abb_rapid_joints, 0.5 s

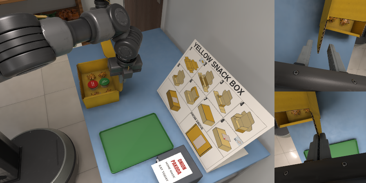R joints 113 12 -130 63 -56 48 -121, 645 -160 987, -9 24 -97, 100 0 -9, 2. L joints 116 11 -138 67 -45 50 -113, 644 160 987, -8 -24 -97, -100 -1 9, 34. Torso joints 691. Base. Camera 543 -664 1528, 20 61 -77, 95 -31 0
T_ROB_R: MoveAbsJ [112.9,11.6,-130.4,63.3,-56.2,47.9,-120.8], vmax, fine, tool0;
T_ROB_R: g_MoveTo 1.7;
T_ROB_L: MoveAbsJ [115.9,10.8,-137.6,67.1,-45.5,50.2,-112.9], vmax, fine, tool0;
T_ROB_L: g_MoveTo 33.7;
Set_torso [691.1];
Set_base [0.0,0.0,0.0];

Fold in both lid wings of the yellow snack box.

T_ROB_R: MoveAbsJ [113.1,12.8,-128.0,65.7,-57.5,45.0,-116.3], vmax, fine, tool0;
T_ROB_R: g_MoveTo 0.2;
T_ROB_L: MoveAbsJ [115.7,12.1,-134.2,68.5,-49.1,47.2,-110.9], vmax, fine, tool0;
T_ROB_L: g_MoveTo 0.0;
Set_torso [689.7];
Set_base [0.2,0.0,0.0];
